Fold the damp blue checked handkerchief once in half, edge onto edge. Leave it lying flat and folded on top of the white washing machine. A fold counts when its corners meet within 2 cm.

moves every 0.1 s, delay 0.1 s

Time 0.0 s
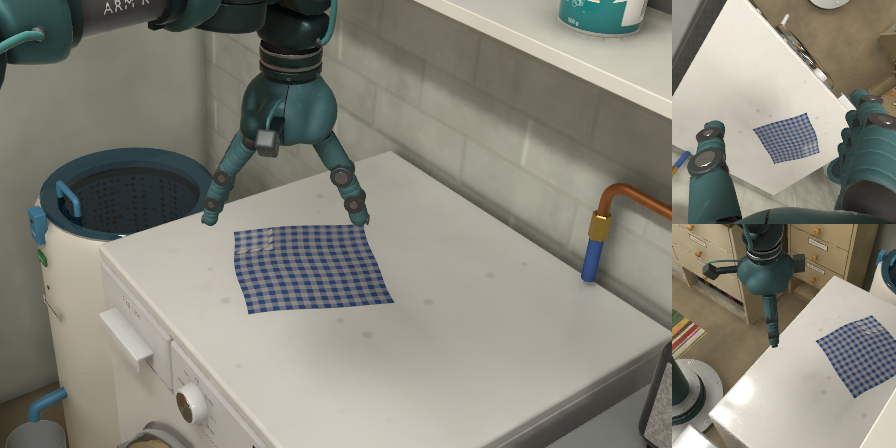C533 R493630456500600500401500515126t500424645i535574647m512574647r488574647l465574647

hold
R500502504500498500500t500503500i500496500m500496500r500496500l500496500
R501506511500494500500t500507500i500493500m500493500r500493500l500493500
R502511520500488500500t500509500i500496500m500496500r500496500l500496500
R503514528500484500500t500503500i500496500m500496500r500496500l500496500
R503516532500482499500t500502500i500496500m500496500r500496500l500496500
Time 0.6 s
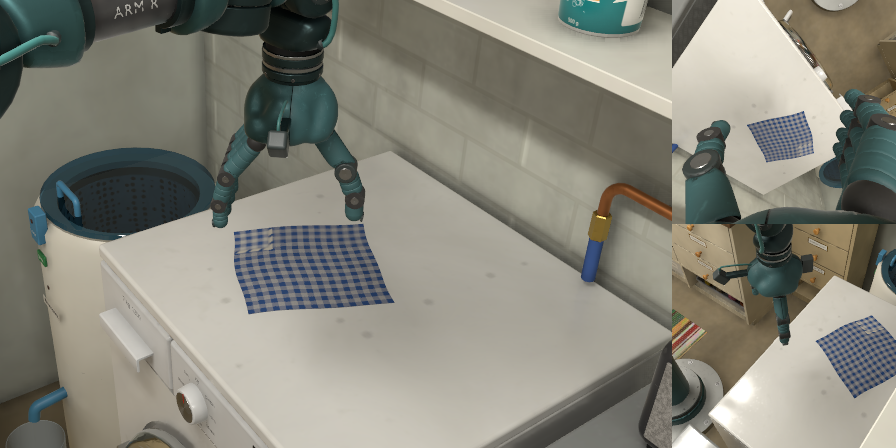C533 R493634463500600500400500501118t500432645i535568647m512568647r488568647l465568647

R503517533500481499500t500502500
R503517533501481500500t500503499
R504517533501481500500t500500499i500501500m500501500r500501500l500501500
R503517534500481500500t500503501i500499500m500499500r500499500l500499500
R503517533500481499500t500499499i500500499m500500499r500500499l500500499
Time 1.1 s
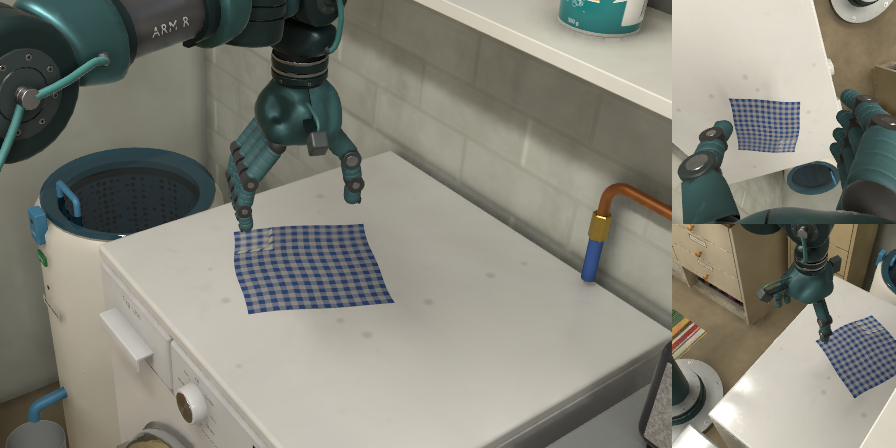C533 R495642480500600500405500469113t500433645i535564647m512564647r488564647l465564647

R503517533500481499500t500502500i500500499m500500499r500500499l500500499
R503517533501481500500t500507501i500498500m500498500r500498500l500498500
R503517533501481500500t500501500i500501500m500501500r500501500l500501500
R504517533501481500500i500500501m500500501r500500501l500500501
R502517534500481500500t500498499i500501500m500501500r500501500l500501500
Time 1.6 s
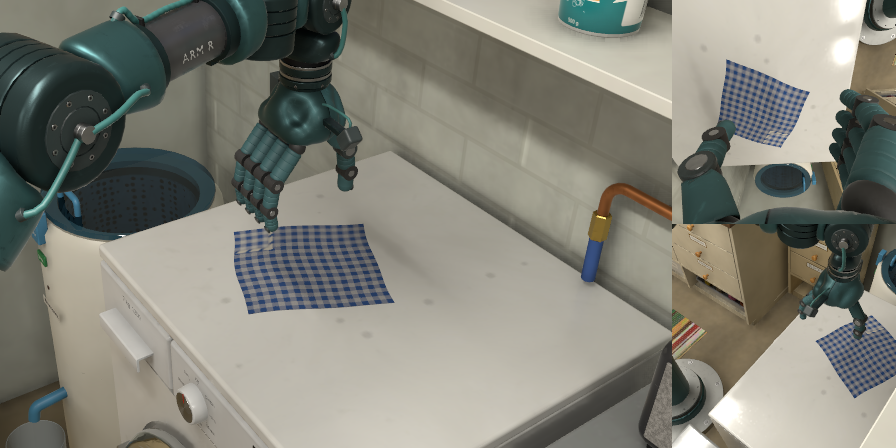C533 R496650495500600501418501442109t500436645i535563647m512563647r488563647l465563647

R504518533500481500500
R504517532500482499500
R503515528500484499500
R501510517500490499500
R499504507
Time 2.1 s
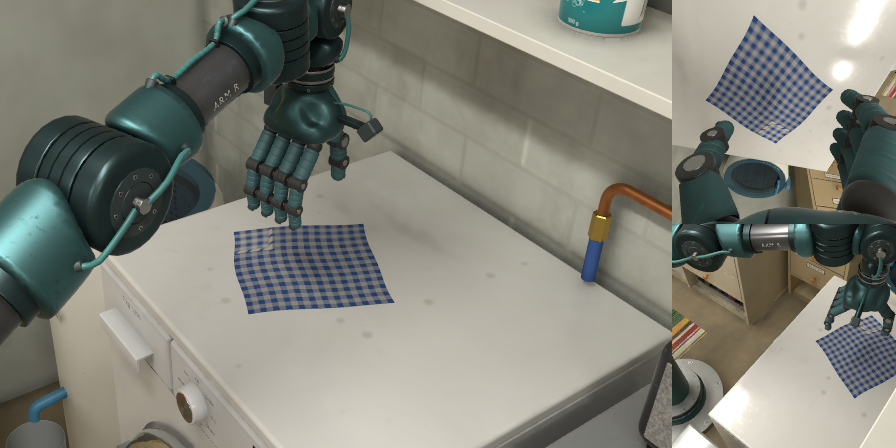C533 R497658510501600500439501421111t500435644i535564647m512564647r488564647l465564647

R501500501501499499500
hold
hold
R500505501500504501500t500501500i500499500m500499500r500499500l500499500
R499510501500509502500t500505500i500496500m500496500r500496500l500496500
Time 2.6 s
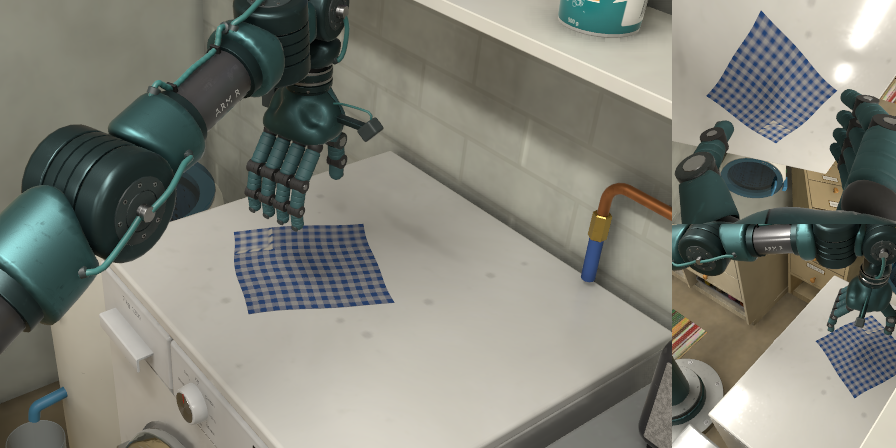C533 R497658511502600501441502420111t500434644i535564647m512564647r488564647l465564647

R499516502500513501500i500495500m500495500r500495500l500495500
R499518503500516500500i500495500m500495500r500495500l500495500
R500521503500517500500i500495500m500495500r500495500l500495500
R499521504500517500500t500502500i500496500m500496500r500496500l500496500
R499520503500517500500t500502500
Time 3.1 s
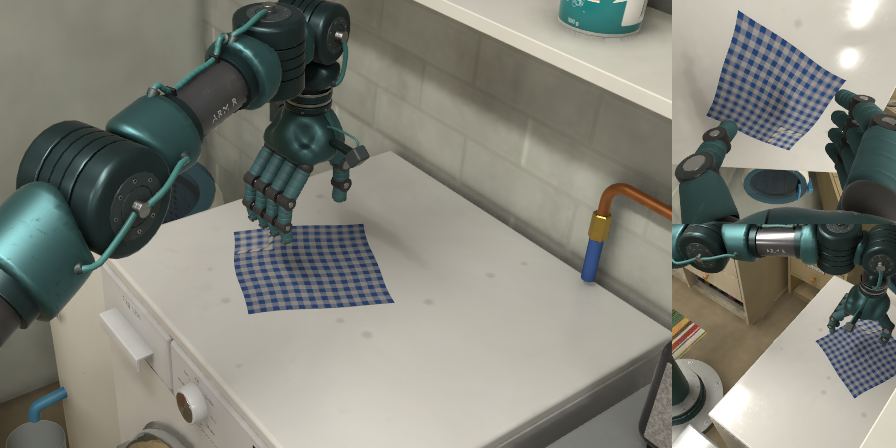C533 R497667512500600501423501436100t500439645i535557647m512557647r488557647l465557647

R499521504500517500500t500503500
R499521503500517500500t500501500
R499521503500517500500t500505500i500497500m500497500r500497500l500497500
R499520503500517500500t500502500i500499500m500499500r500499500l500499500
R499521504500517500500t500503500i500498500m500498500r500498500l500498500
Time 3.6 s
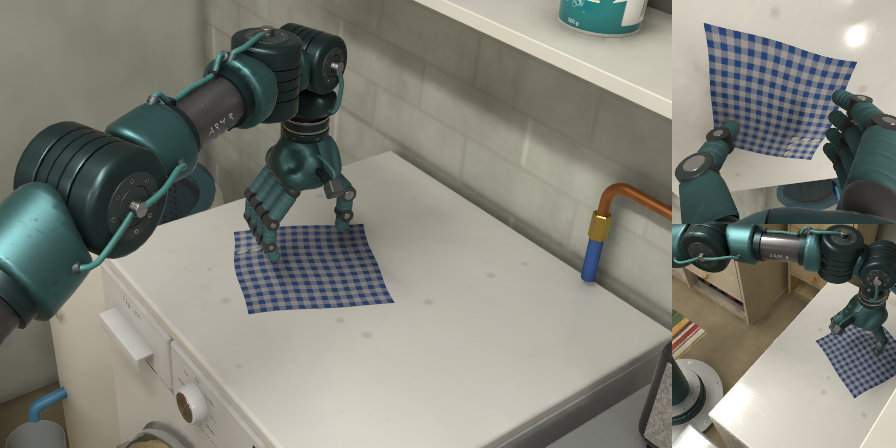C533 R496677513501600500408501462094t500442645i535555647m512555647r488555647l465555647

R499519503500516500500t500500499i500501500m500501500r500501500l500501500
R499517503500514500500t500500499
R500516501500509500500t500499500
R500516500
R500513500
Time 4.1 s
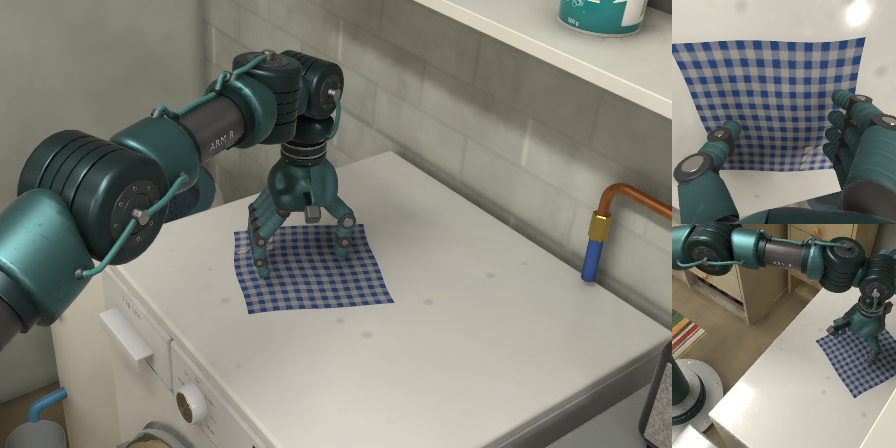C533 R496686515501600500401501483094t500443644i535555647m512555647r488555647l465555647

R500509500
R500505500t500501500
hold
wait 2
R500501500
R500502500
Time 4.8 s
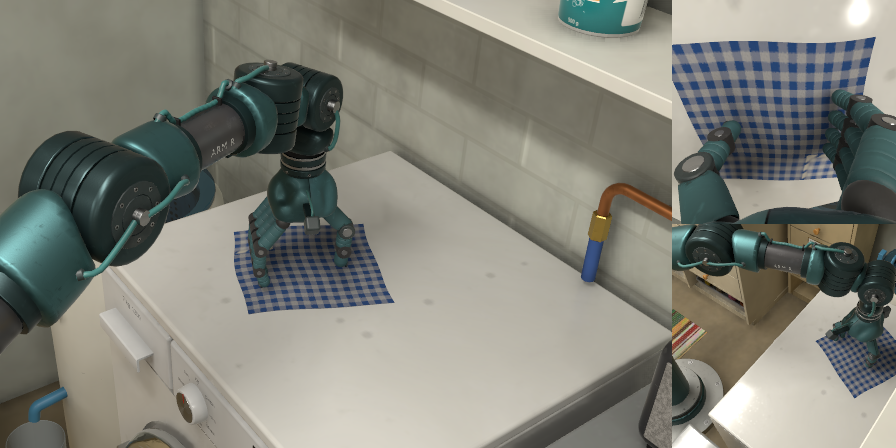C533 R496689515501600500401501483094t500443644i535555647m512555647r488555647l465555647

R500504500
R500504500
R500504500
R500504500
R500505500
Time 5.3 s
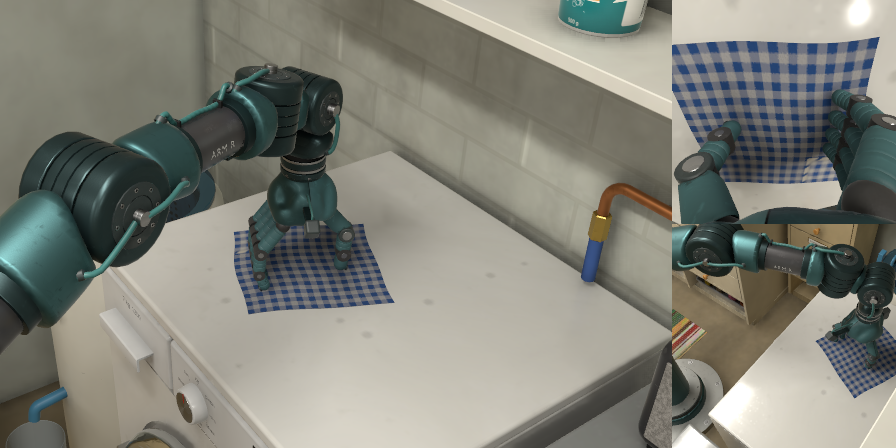C533 R496691514501600500401501483094t500443644i535555647m512555647r488555647l465555647

hold
hold
hold
R497504498501498498500
R493504495501495498500
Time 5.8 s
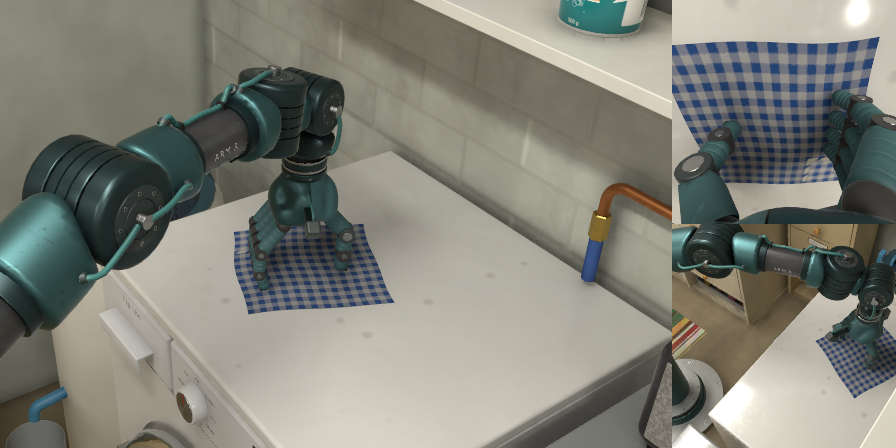C533 R496691514500600500401500483094t500443644i535555646m512555646r488555647l465555647

R486504489501491498500
R479504483500487498500
R474503479500485498500
R472504477500484498500
R472504477501484499500
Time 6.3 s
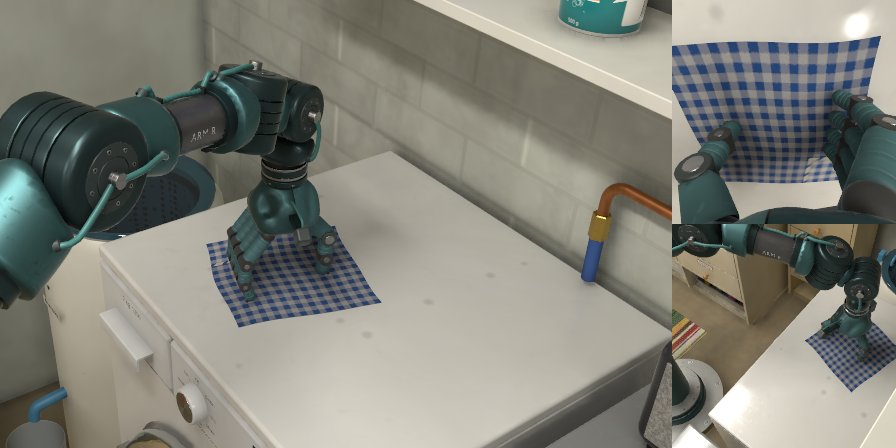C533 R489691509501600500405501468094t500443644i535555646m512555646r488555646l465555647

R471504477500483499500
R471503477500484499500i500500501
R471503478501487499500
R475503480501491499500
R480504485
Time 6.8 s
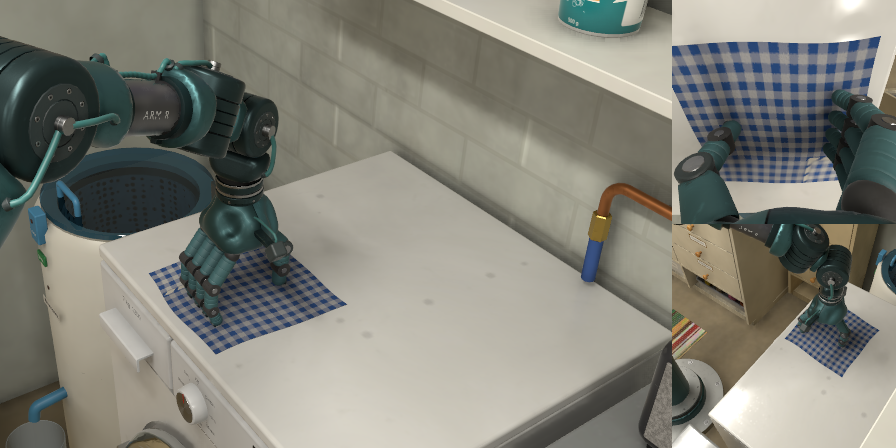C533 R475691498501600501417501445094t500443644i535555647m512555646r488555647l465555647

R487504490500498499500
hold
Ri500501500
hold
Ri500502500
hold
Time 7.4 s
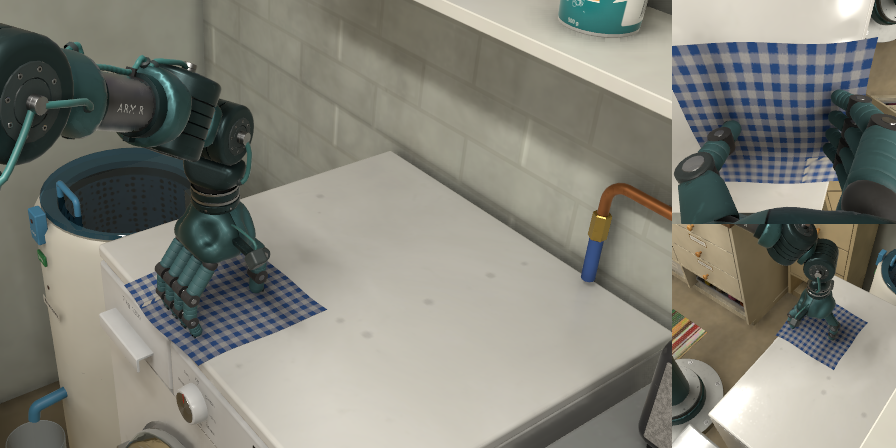C533 R470691493501600500419501441094t500443644i535555647m512555647r488555647l465555646

R499503499
R498503499502500499500
R497503498
hold
R498503499
hold
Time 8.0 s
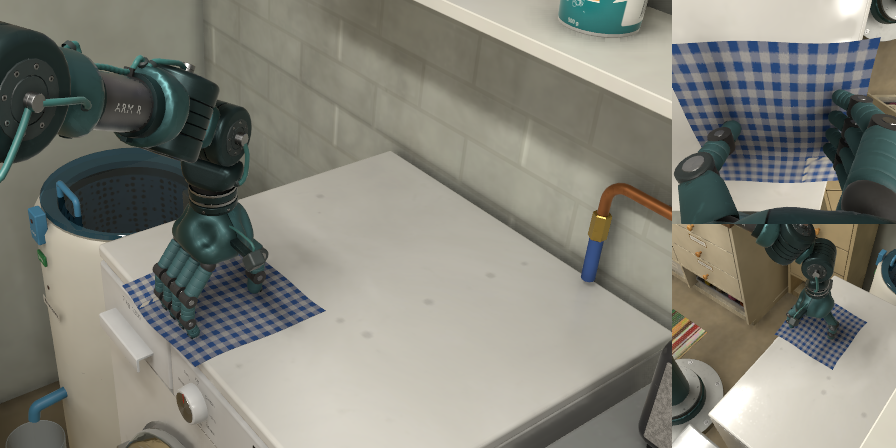C533 R469691493501600501419501441094t500443644i535555647m512555646r488555647l465555647

hold
hold
R495495499502501497500t500504500i500497500m500496500r500496500l500496500
R488490497504501494500t500507500i500493500m500493500r500493500l500493500
R480487494506501492500t500510500i500490500m500490500r500490500l500490500
R475490490507500491500t500510500i500488500m500489500r500489500l500489500
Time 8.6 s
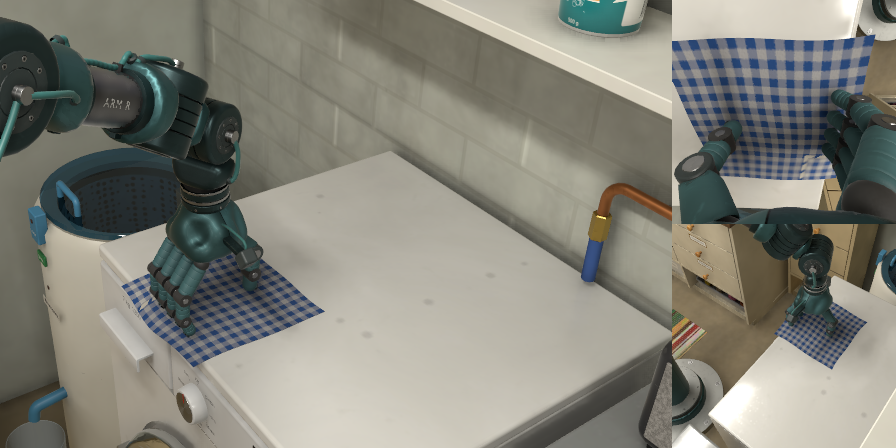C533 R467689492504600503419505441089t500445644i535553647m512552646r488552646l465552647

R471493487507500490500t500508500i500488500m500488500r500488500l500488500
R468498485507500490500t500506500i500488500m500488500r500488500l500488500
R471505487507500491500t500506500i500488500m500488500r500488500l500488500
R476510491507500491500t500507500i500488500m500488500r500488500l500488500
R483514496506500491500t500509500i500488500m500488500r500488500l500488500
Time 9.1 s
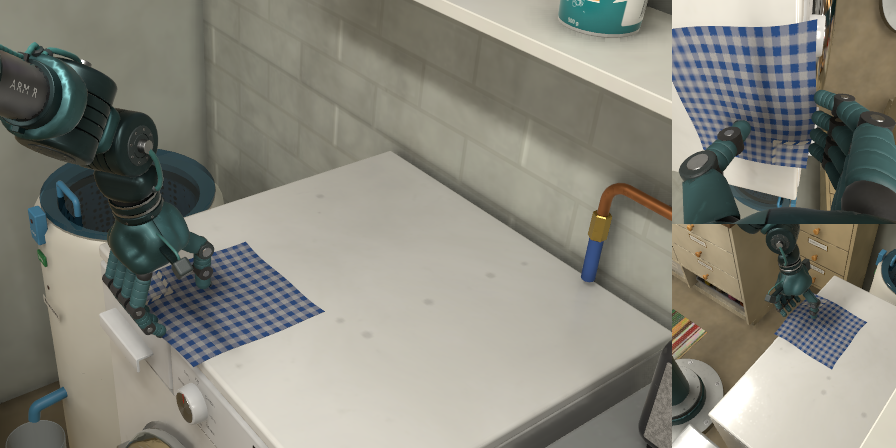C533 R454687486520597515422525443063t500454644i535536647m512536647r488536647l465536647

R489516499506500491500t500510500i500494500m500494500r500494500l500494500
R495516501506500491500t500512500i500495500m500495500r500495500l500495500
R500513502505500492500t500512500i500496500m500496500r500496500l500496500
R505508504504500494500t500512500
R508504506t500503500
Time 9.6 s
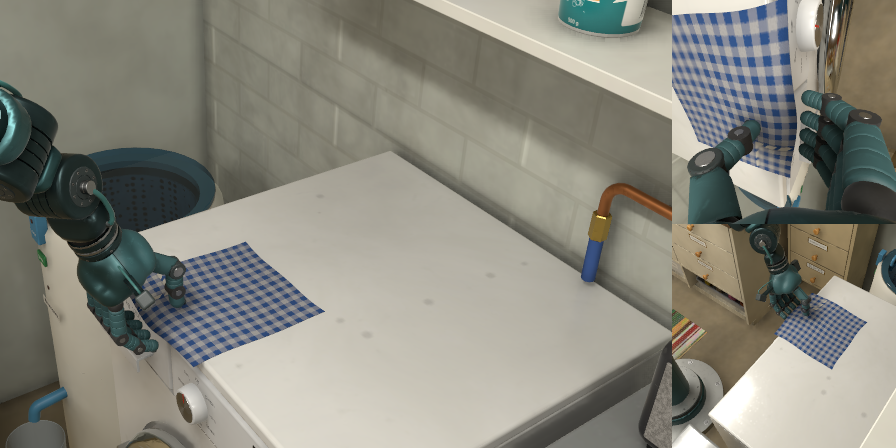C533 R449694486534591525427542447040t500466645i535525647m512524647r488524647l465524647

R511501507501500499500t500509497i500495499m500495499r500495499l500495499
R511500508t500502500i500499500m500499500r500499500l500499500
R508499506t500502500
R504499503t500504500i500499500m500499500r500499500l500499500
R503499502
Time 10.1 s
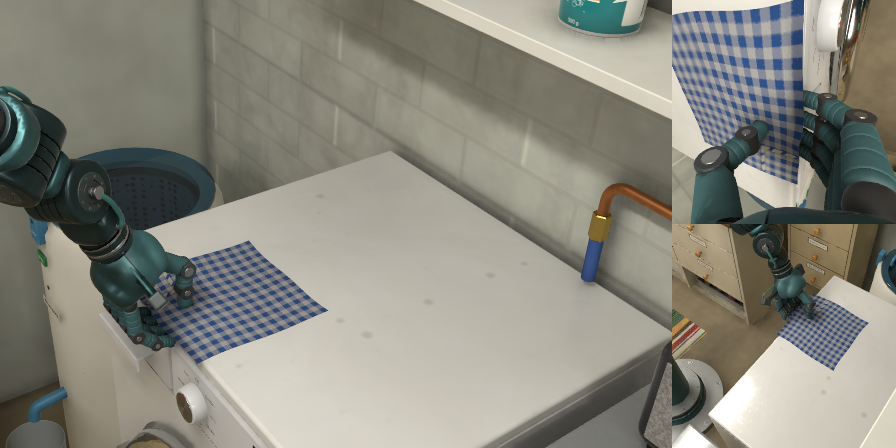C533 R453694489536589527428545448031t500473644i535523647m512522647r488523647l465523647

R502499501t500504499
R501499501t500500501i500499500m500499500r500499500l500499500
R500499500i500499500m500499500
R500498500t500499501l500499500
Ri500499500m500499500r500499500
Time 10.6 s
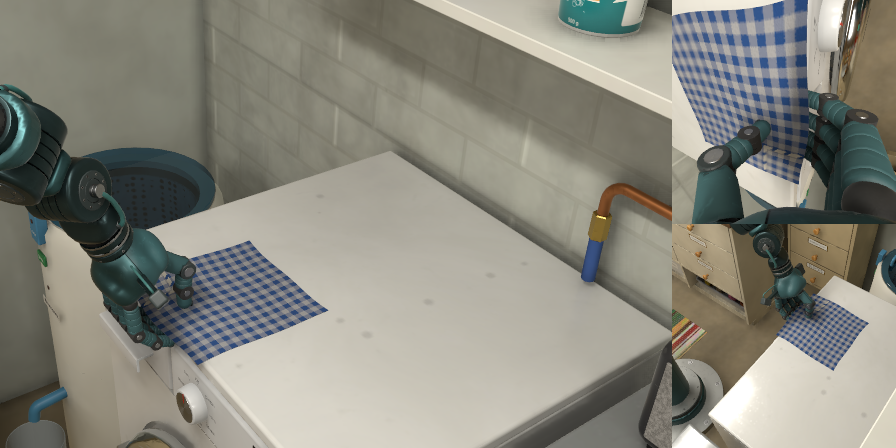C533 R453694489536589527428545448029t500475644i535523647m512523647r488523647l465523647

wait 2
Ri500499499r500499499
Rm500499499l500498499
Rr500498499
Rm500498499
Ri500499500
R501499501t500504500i500501500m500500501r500501500l500499500
R501498501t500505500m500501500l500499500
R501497501t500505500l500499500
R499497500t500505500m500499500l500499500
R498498499t500505500m500499500
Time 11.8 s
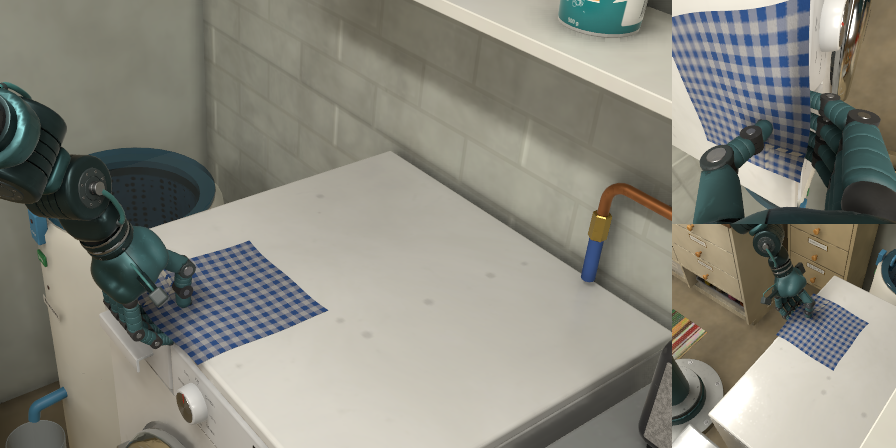C533 R453693489537589527428545448027t500479644i535524646m512524647r488524646l465524647

R497498498499500500500t500505500
R498498498498500501500t500505500
R498498498498500503500t500505500
R498498498498500504500t500505500
R498497499497500505500t500505500
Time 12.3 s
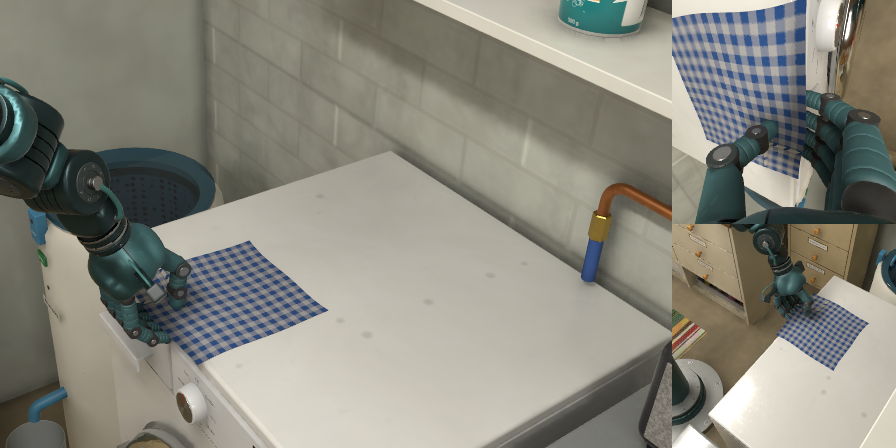C533 R452692488535590525427543447021t500484644i535524646m512523647r488524646l465523647

R499497500495500507500t500505500
R500497500493500509500t500505500
R501497501491500512500t500505500
R502497502490500514500t500505500
R504498503490500515500t500505500
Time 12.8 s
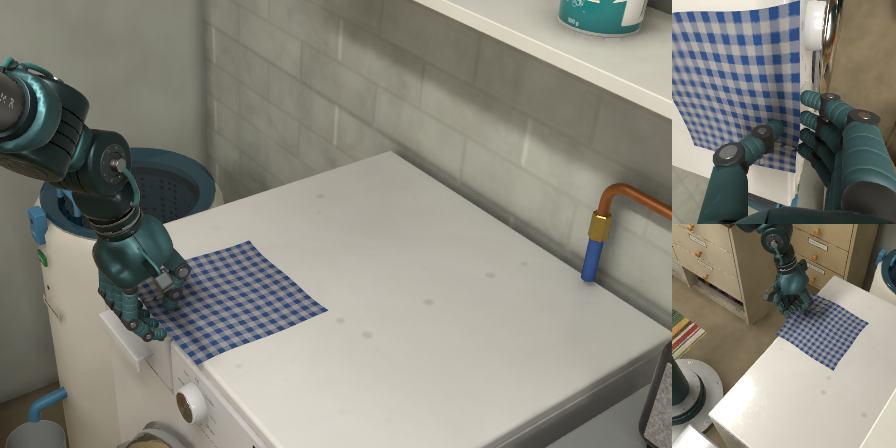C533 R452691488523596516422528444015t500490645i535524646m512523647r488524646l465523647

R505498502490500514500t500505500
R504498502492500511500t500502500m500499500l500499500
Rt500503498i500498500m500497499r500498500l500497499
Rt500502500i500499500m500498500r500499500l500498500
Rt500503500i500496500m500495500r500496500l500495500
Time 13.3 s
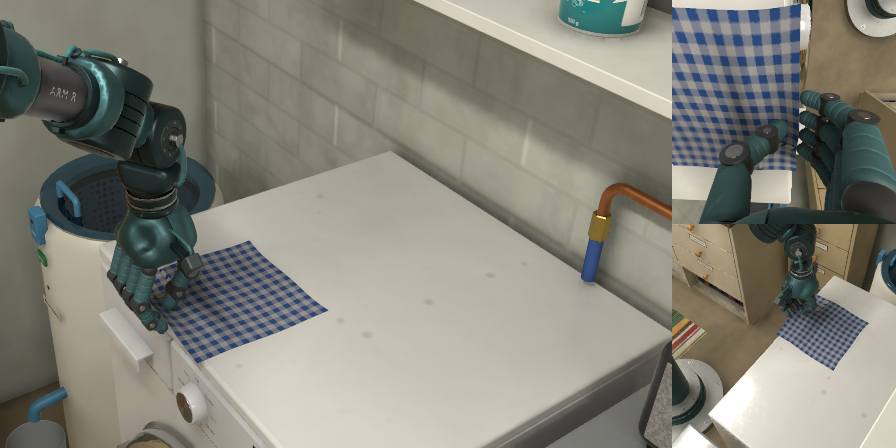C533 R453690489504600502419504441010t500495644i535524646m512523647r488524646l465522647

Ri500496500r500495500l500495500
Ri500496500m500495500l500495500
Ri500496500m500495500r500495500l500495500
Ri500496500m500495500r500495500l500495500
Ri500496500m500495500r500495500l500495500
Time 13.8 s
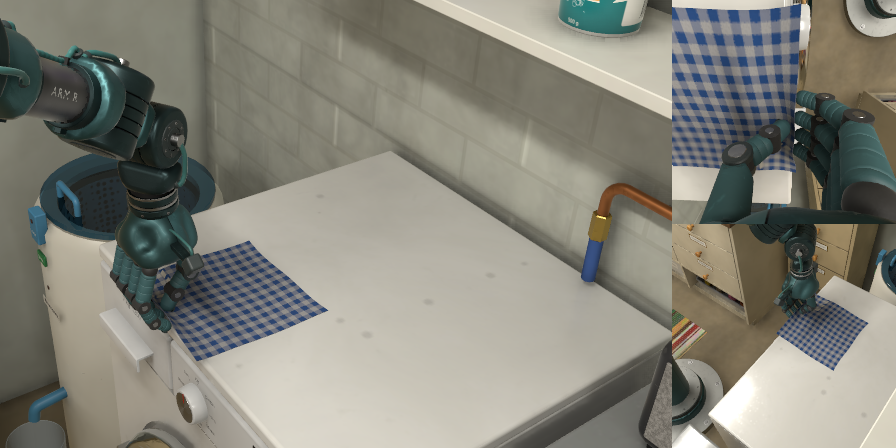C533 R453690489504600502419504441001t500497645i535518646m512516647r488518647l465515647

Ri500496500m500494500r500495500l500495500
R500500500i500496500m500494500r500494500l500495500
Ri500496500m500493499r500494499l500495499
R500500500i500495500m500493499r500493499l500494500
Ri500495500m500492499r500493499l500495500
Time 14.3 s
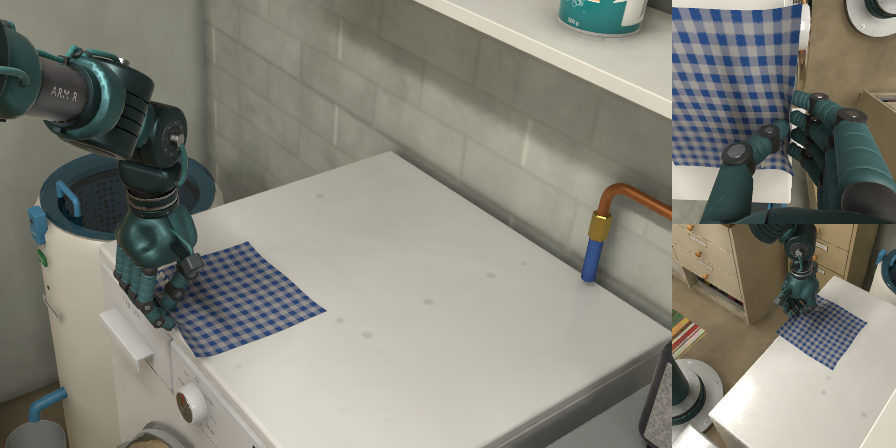C533 R453690489504600502419504441000t500496645i535513646m512512648r488515648l465508646

Ri500495500m500497499r500493499l500495500
Ri500495500r500492499l500495500
Ri500495500r500491499l500495500
Ri500495500l500497500
Ri500495500r500495498
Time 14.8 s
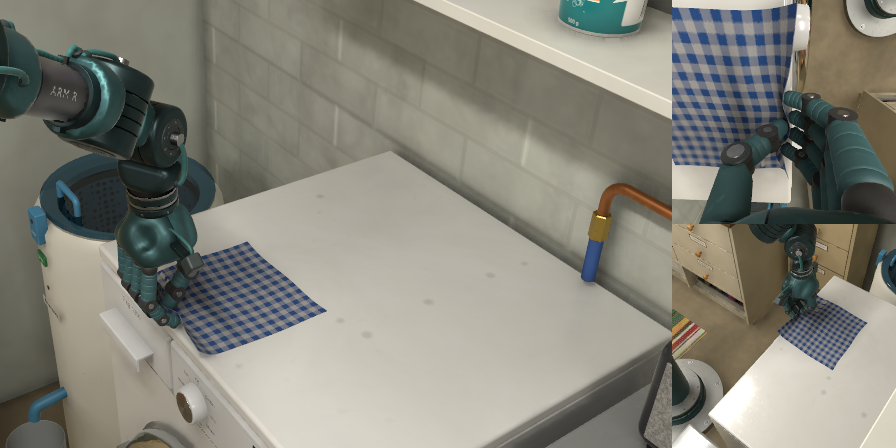C533 R453689489504600502419504441000t500494646i535506647m512512648r488511649l465502647

Ri500497500r500494498
Rt500508496i500499499m500494498r500493497l500498499
Rt500512494i500499498m500493497r500491496l500496498
Rt500514493i500498498m500492497r500490496l500495498
hold
